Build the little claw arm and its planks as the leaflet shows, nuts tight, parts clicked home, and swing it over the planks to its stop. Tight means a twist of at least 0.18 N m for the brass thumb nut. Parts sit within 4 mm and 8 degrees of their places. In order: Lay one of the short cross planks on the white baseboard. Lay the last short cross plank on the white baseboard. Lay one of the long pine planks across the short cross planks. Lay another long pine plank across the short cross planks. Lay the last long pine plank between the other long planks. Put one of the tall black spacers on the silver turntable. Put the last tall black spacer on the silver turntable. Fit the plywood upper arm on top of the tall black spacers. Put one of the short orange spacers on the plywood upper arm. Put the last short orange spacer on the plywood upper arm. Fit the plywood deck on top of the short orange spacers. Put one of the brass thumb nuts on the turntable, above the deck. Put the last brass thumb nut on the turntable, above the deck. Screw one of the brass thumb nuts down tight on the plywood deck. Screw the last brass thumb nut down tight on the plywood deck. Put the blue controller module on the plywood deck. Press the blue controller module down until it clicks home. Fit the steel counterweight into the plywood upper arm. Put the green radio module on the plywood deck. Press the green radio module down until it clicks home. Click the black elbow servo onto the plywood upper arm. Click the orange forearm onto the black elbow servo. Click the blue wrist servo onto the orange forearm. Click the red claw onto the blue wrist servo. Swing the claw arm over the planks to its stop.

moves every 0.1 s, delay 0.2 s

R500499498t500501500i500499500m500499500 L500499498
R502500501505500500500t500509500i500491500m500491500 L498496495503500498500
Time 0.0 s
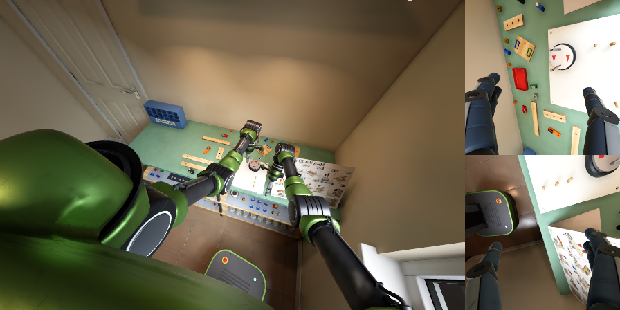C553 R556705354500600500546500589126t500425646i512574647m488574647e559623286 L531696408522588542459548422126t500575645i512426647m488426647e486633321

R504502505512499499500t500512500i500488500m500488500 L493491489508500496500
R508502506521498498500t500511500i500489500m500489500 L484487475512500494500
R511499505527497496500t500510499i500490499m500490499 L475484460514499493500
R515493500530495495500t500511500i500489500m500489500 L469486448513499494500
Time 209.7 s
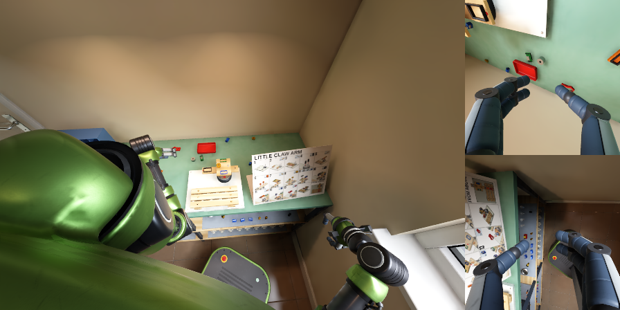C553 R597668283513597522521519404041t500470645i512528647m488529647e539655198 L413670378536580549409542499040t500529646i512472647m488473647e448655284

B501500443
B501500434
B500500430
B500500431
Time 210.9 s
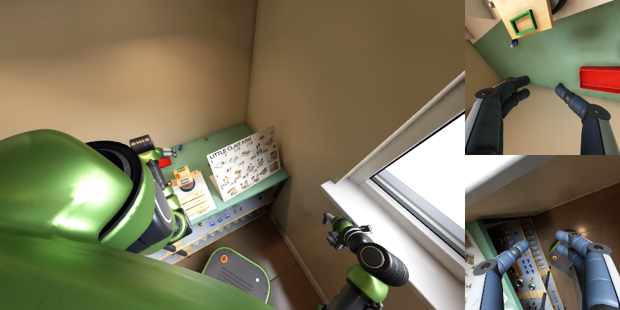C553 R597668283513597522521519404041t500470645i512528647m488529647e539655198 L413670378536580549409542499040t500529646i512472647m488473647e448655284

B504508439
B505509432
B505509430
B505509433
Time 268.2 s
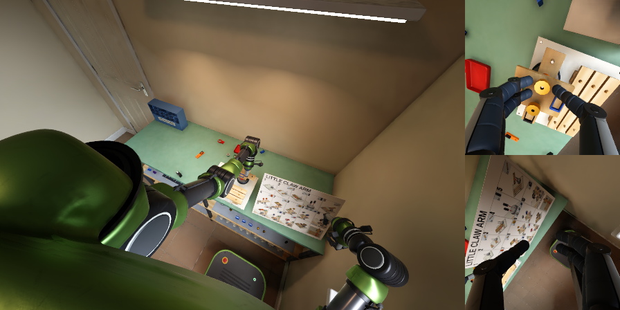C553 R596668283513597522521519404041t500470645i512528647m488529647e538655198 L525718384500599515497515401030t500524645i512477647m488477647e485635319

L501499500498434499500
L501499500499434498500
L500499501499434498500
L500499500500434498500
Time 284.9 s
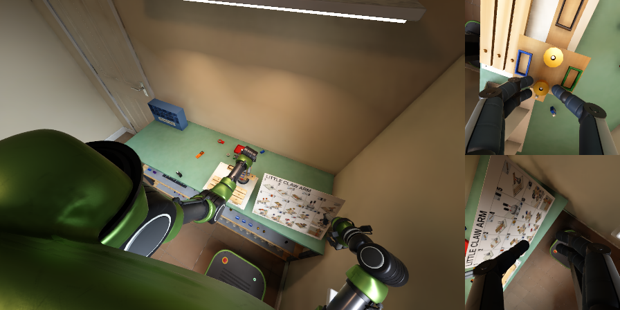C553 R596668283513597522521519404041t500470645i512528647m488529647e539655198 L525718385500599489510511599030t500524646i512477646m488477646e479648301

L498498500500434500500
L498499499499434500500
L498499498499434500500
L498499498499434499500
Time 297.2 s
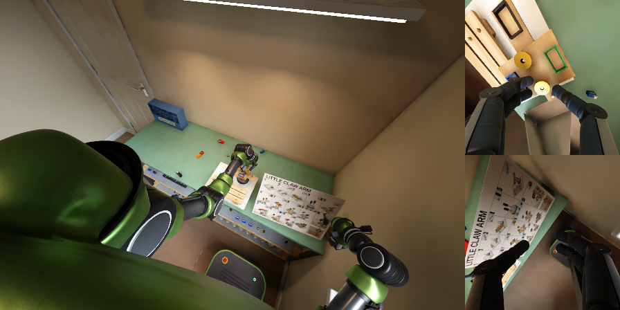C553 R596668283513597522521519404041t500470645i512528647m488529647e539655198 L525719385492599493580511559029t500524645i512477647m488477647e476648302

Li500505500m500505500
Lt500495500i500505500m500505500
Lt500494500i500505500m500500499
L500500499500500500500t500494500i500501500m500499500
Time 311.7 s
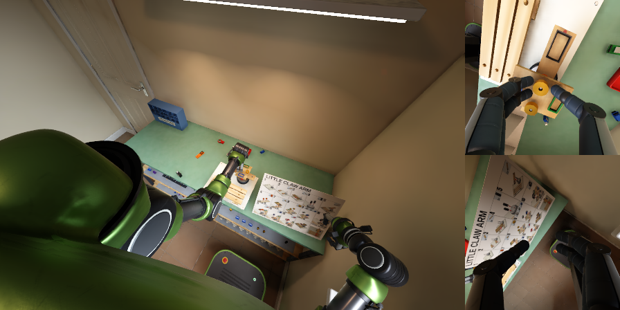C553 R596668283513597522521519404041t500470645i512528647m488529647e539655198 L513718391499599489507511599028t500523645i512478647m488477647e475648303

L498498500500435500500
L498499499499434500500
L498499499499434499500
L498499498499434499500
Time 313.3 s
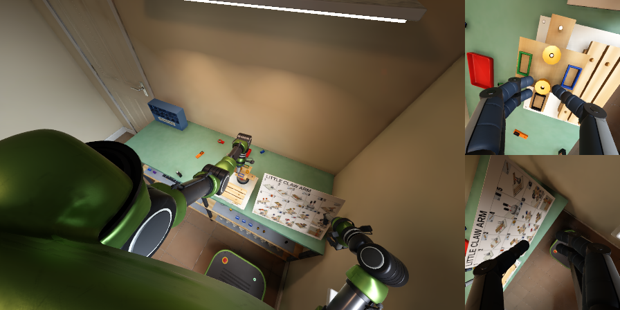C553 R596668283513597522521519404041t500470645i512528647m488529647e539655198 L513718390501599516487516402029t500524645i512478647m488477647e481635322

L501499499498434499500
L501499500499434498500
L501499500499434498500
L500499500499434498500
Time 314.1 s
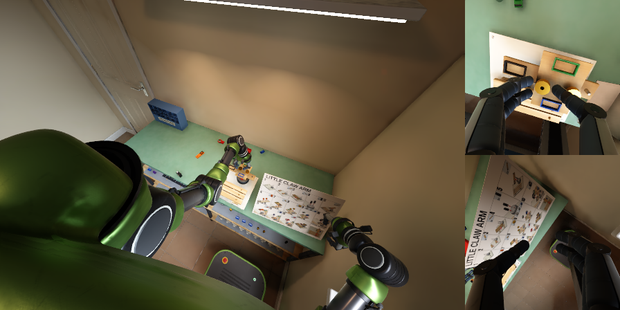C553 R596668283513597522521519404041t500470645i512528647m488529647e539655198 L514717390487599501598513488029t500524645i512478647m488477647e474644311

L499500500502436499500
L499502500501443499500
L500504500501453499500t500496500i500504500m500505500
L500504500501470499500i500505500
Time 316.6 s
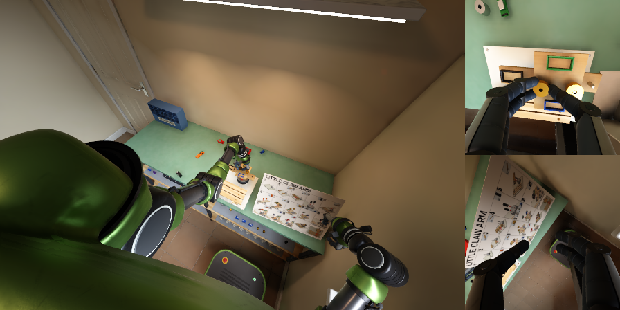C553 R596668283513597522521519404041t500470645i512528647m488529647e538655198 L514719390491599506581511443014t500516645i512486646m488484647e476639318

L497499499500558501500
L496499499500558501500
L496499499500558501500
L496499500500558501500
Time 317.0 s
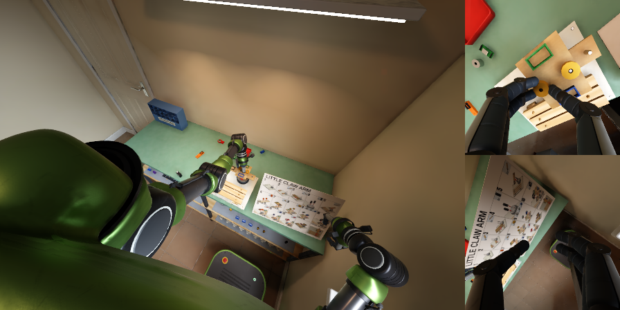C553 R596668283513597522521519404041t500470645i512528647m488529647e538655198 L513719389498599511527511404014t500516645i512486646m488484646e480633324

L497499500500558501500
L497499501500558501500
L497499501500559500500
L497499502500559500500
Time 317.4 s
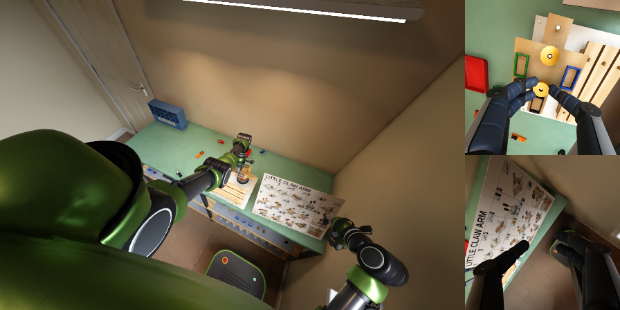C553 R596668283513597522521519404041t500470645i512528647m488529647e538655198 L513719389505599510459511409014t500516645i512485646m488484646e484629327

L498499502501558500500
L498499502501558501500
L499499502501558500500
L499499502501558500500
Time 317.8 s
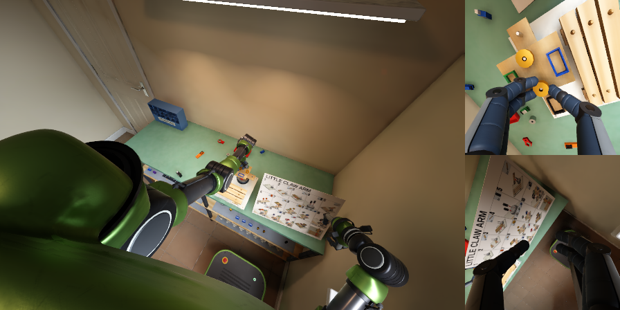C553 R596668283513597522521519404041t500470645i512528647m488529647e538655198 L512719390511599503407511464014t500516644i512485646m488484646e485634321

L499499502501558500500
L500499502501558500500
L500499502501559500500
L501499502501559500500
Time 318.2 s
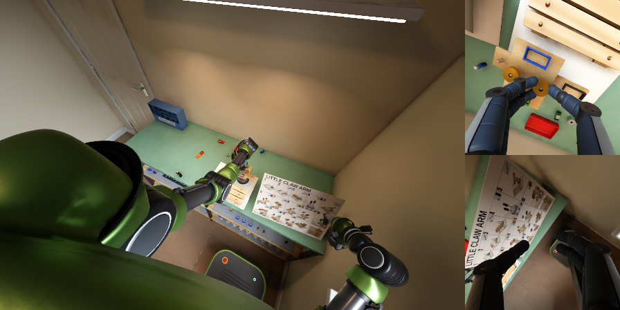C553 R596668283513597522521519404041t500470645i512528647m488529647e539655198 L512719390511599497403511523014t500516644i512485646m488484646e483639315

L501499501501558500500
L501499501501558500500
L501499500501558499500
L501499500501557499500
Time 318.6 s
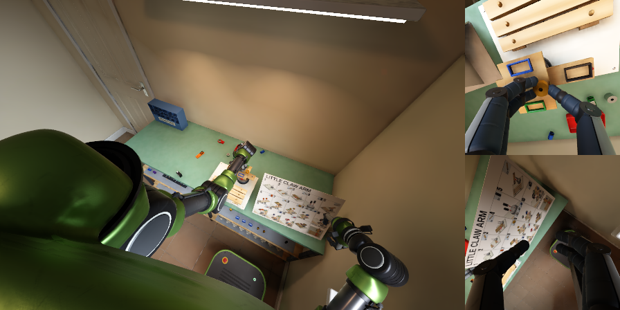C553 R596668283513597522521519404041t500470645i512528647m488529647e539655198 L513719391505599490448511585014t500516644i512485646m488484646e478646306

L501499500501550499500
L501499500501541500500
L500499500501526500500
hold
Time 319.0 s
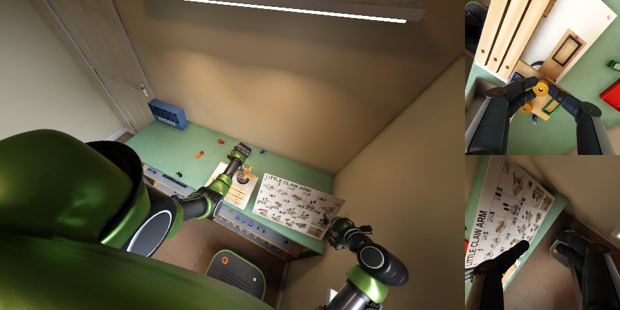C553 R596668283513597522521519404041t500470645i512528647m488529647e539655198 L513719391499599489510511599014t500516644i512485646m488484647e475648303

hold
hold
hold
Lt500493498i500507498m500507498
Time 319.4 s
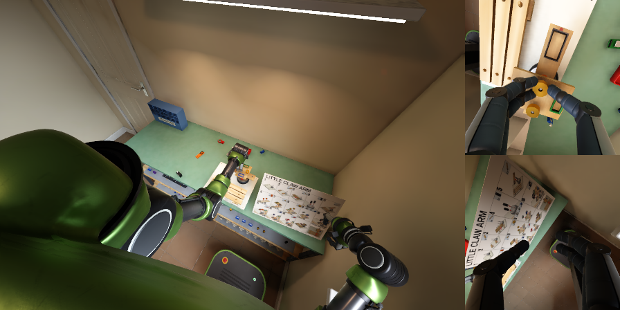C553 R596668283513597522521519404041t500470645i512528647m488529647e539655198 L513719391497599490526510596014t500515644i512485646m488484647e474648302

Lt500501500i500501500m500501500
Lt500502500i500499500m500499500
Lt500503500i500498500m500498500
Lt500503500i500497500m500497500
Lt500505500i500495499m500495499
Li500495499
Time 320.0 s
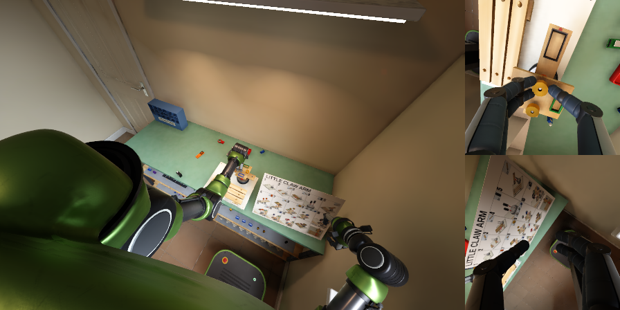C553 R596668283513597522521519404041t500470645i512528647m488529647e539655198 L513719391497599490526510596020t500519645i512481647m488480647e474648302

Lt500504500
L500499498t500502501i500498500m500499500
hold
L499497498500493500500t500501501
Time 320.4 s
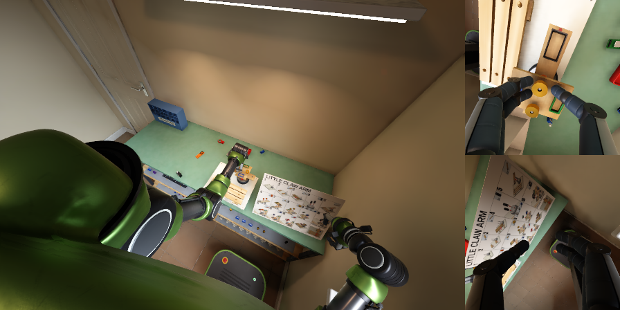C553 R596668283513597522521519404041t500470645i512528647m488529647e539655198 L513719391497599490526510596029t500523645i512477646m488477646e474648302

L499495499500481500500
L498494499499465500500
L498495499499450500500
L498498499499440500500
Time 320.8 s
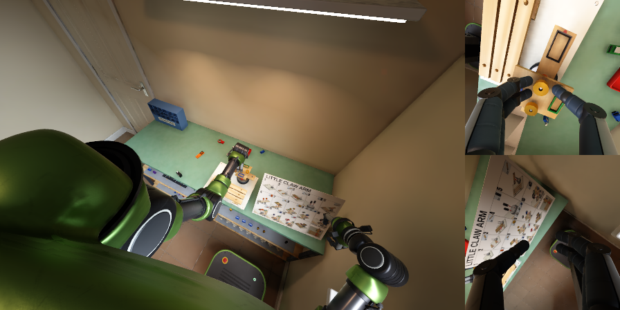C553 R596668283513597522521519404041t500470645i512528647m488529647e539655198 L513718391499599489508511599030t500524646i512477646m488477646e475648302

L498499499500435500500
L498499499500434500500
L498498499499434500500
L498498498499434499500
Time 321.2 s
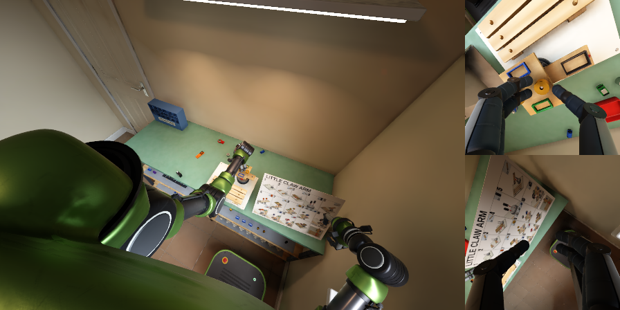C553 R596668283513597522521519404041t500470645i512528647m488529647e539655198 L513718391508599490440512579030t500524646i512477646m488477646e479645307

L498498498499434499500
L498499497499434499500
L499499498500434499500
L499499497500434499500
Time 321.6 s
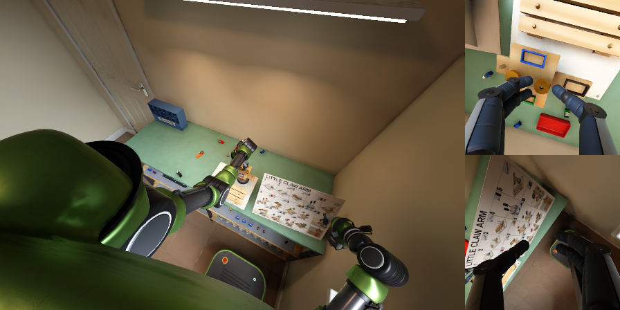C553 R596668283513597522521519404041t500470645i512528647m488529647e539655198 L512718390514599499402514513030t500524646i512477646m488477646e482640314

L500499497500434499500
L500499497500434499500
L501499497500434499500
L501499497500434499500
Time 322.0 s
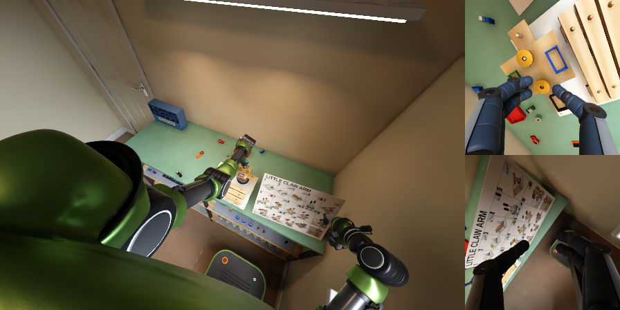C553 R596668283513597522521519404041t500470645i512528647m488529647e538655198 L513718390512599510422516439030t500524646i512477646m488477646e483636320

L501499498499435500500
L501499499499435500500
L501498499499434500500
L501499499499434499500
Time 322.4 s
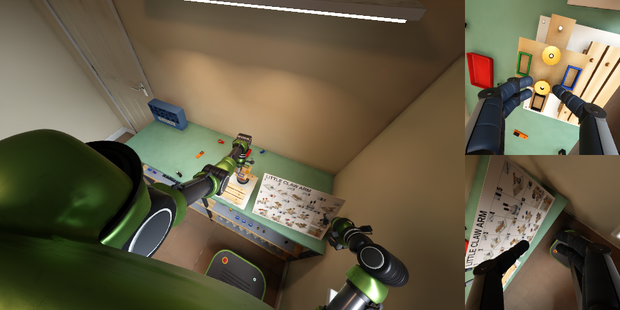C553 R596668283513597522521519404041t500470645i512528647m488529647e539655198 L513718390501599516487516402030t500524646i512477646m488477646e481635322

L501499499499434499500
L501499500498434498500
L501499500499434498500
L500499500499434498500
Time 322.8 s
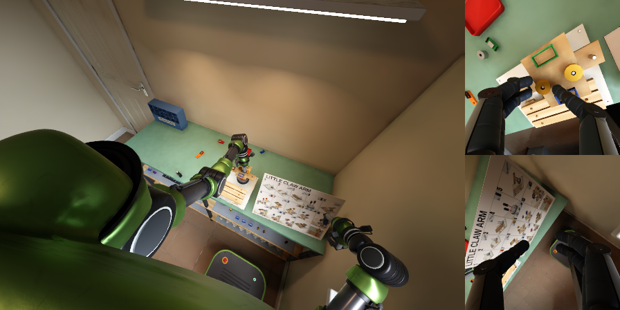C553 R596668283513597522521519404041t500470645i512528647m488529647e539655197 L513718390490599512560515422030t500524646i512477646m488477646e478638319

L500499500500434498500
L500499501500434498500
L500499501501434498500
L499499501501434498500
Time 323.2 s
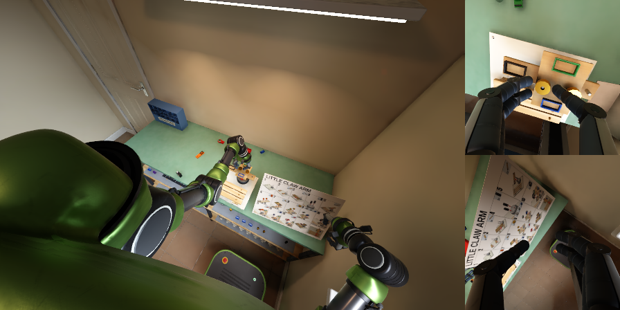C553 R596668283513597522521519404041t500470645i512528647m488529647e539655198 L514718390487599501598513488030t500524646i512477646m488477646e474643312

L499499500501435498500
L499501500501439499500
L500504500501448499500
L500505500501462500500t500495500i500504501m500505500
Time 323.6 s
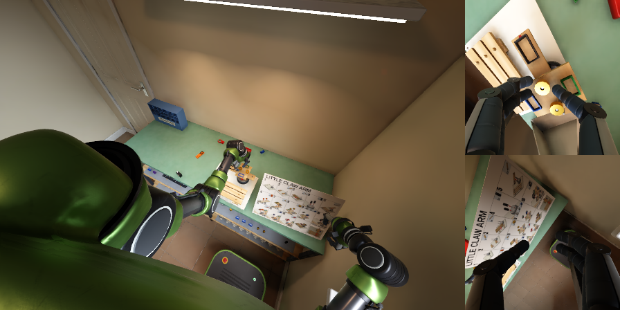C553 R596668283513597522521519404041t500470645i512528647m488529647e539655198 L513718391491599492579512560030t500524646i512477646m488477646e473647305

L500503500501479500500
L500501499501491500500t500495500i500504500m500505500
Lt500494500i500506500m500502500
Lt500494500i500506500m500499500
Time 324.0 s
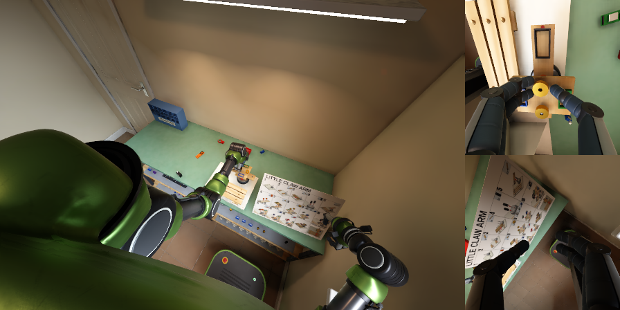C553 R596668283513597522521519404041t500470645i512528647m488529647e539655198 L513719391494599490555511583022t500520646i512480647m488480647e473648303

Lt500494500
Lt500497499i500502499m500503499
Lt500491496i500507497m500508498
Lt500490495i500509496m500509497
Lt500488495i500510496m500509497
L500499499500507500500t500488495m500509497
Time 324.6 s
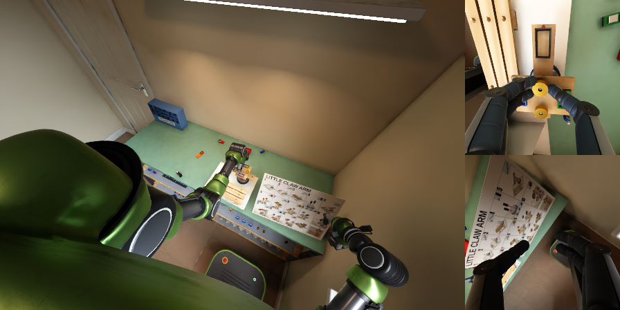C553 R596668283513597522521519404041t500470645i512528647m488529647e539655198 L513719391494599491554511583016t500516646i512483647m488481647e473648303

L500499498500518500500
L500499498500532500500m500510497
L500499497500544500500t500487494i500510496
L500499497500553500500t500486494i500511496
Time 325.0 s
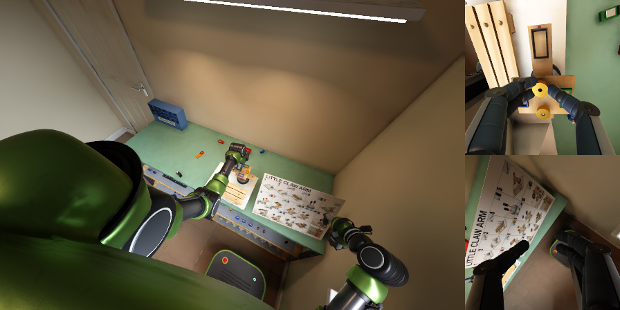C553 R596668283513597522521519404041t500470645i512528647m488529647e539655198 L513719391493599492568511573016t500515645i512484646m488481646e473648303

L500499497500557500500t500484493i500512496m500511496
L500499497500559499500t500483493m500512496
L499499497499559499500
L499499497499559499500i500512495
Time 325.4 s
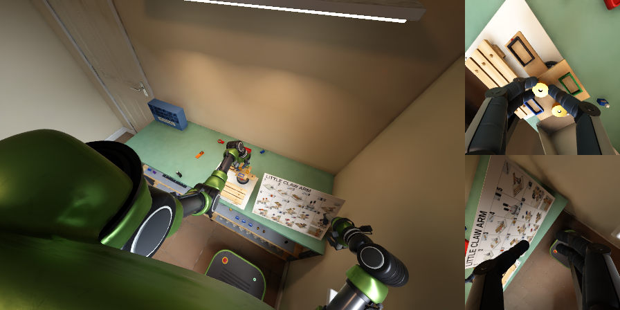C553 R596668283513597522521519404041t500470645i512528647m488529647e538655197 L514719390489599498598511518015t500515645i512484646m488482646e473646308

L498498497499558500500
L498498497500558500500
L497499498500559500500
L497499498499559500500
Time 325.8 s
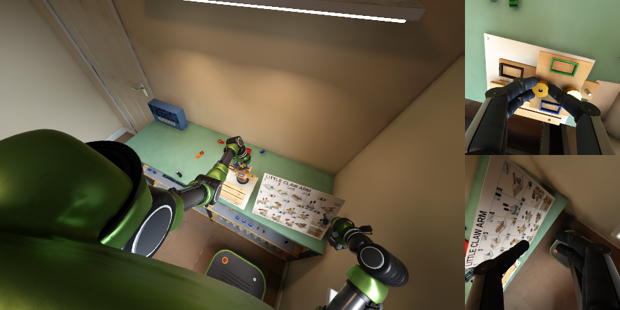C553 R596668283513597522521519404041t500470645i512528647m488529647e538655198 L514719390491599506587511451015t500516645i512485646m488482646e475640316

L496498498499559501500
L496498499499558501500
L496499499500558501500
L496498500500558501500
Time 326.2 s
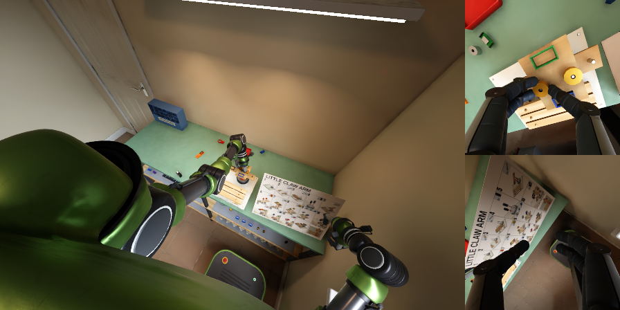C553 R596668283513597522521519404041t500470645i512528647m488529647e538655198 L513719389496599510535511407015t500516645i512485646m488482646e479634324

L496498500500559501500
L496498501500559501500
L496498501500559501500
L496498502500559501500
